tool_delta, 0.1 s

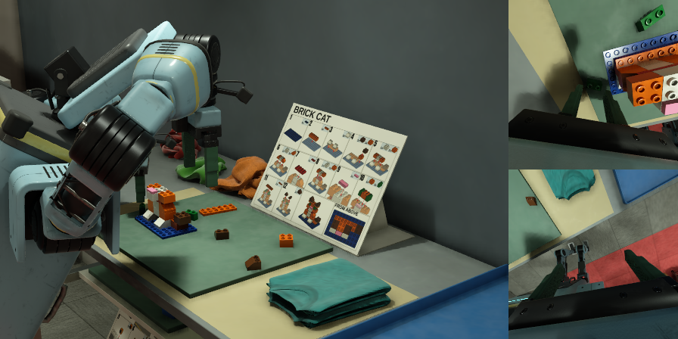R -104 473 1438, 0 100 0, 38 0 -92, 110. L -306 750 2077, -1 100 0, 8 0 -100, 38. Base. Camera 1613, 0 31 95, 100 1 0

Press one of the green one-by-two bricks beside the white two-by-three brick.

R500500500 L500500505500500500500 B500500500
